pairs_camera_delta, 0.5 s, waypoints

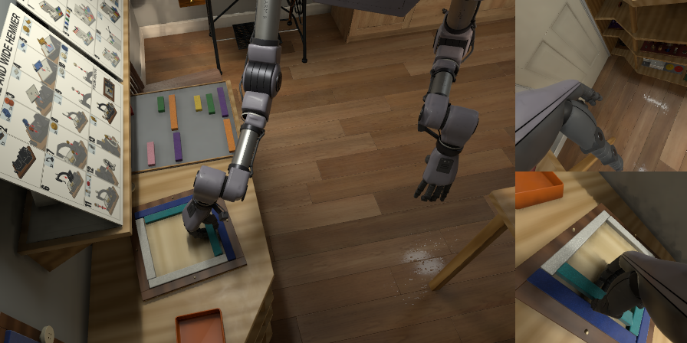R -142 171 1159, 34 41 85, -86 49 10, 21, tips 14 29 125, 22 65 125, 5 65 125, -12 41 60, -27 39 54. L 488 16 1147, 14 22 96, 28 -94 17, 96, tips 15 12 123, 26 -105 124, 5 -106 125, -16 -106 122, -40 -102 103. Base. Camera 1881, -3 -57 -82

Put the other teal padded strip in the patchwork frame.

R: position x=+0 y=+1 z=+2 rotation rx=-1.6 ry=+0.7 rz=+0.1 grip=+3 thumb thumb_x=+0 thumb_y=-2 thumb_z=+0 index index_x=+0 index_y=+2 index_z=+0 middle middle_x=+0 middle_y=+2 middle_z=+0 ring ring_x=+0 ring_y=+0 ring_z=+0 little little_x=+0 little_y=+0 little_z=+0 | L: position x=+0 y=+0 z=+0 | base forward=+0 left=+0 turn_left=+0.0
